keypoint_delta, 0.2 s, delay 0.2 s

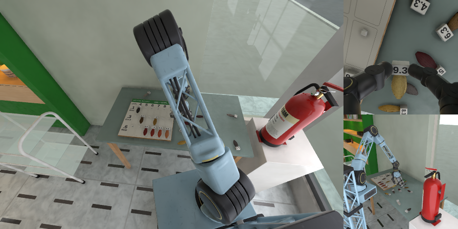R 59 838 639, 0 100 0, 98 0 22, 22, tips 0 -24 175, 30 100 175, 0 21 177, -30 99 175. Camera 915, 0 78 62, 100 0 0

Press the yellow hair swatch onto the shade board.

R427515528513501514486501490t500514495i500500500m500479492r500500500
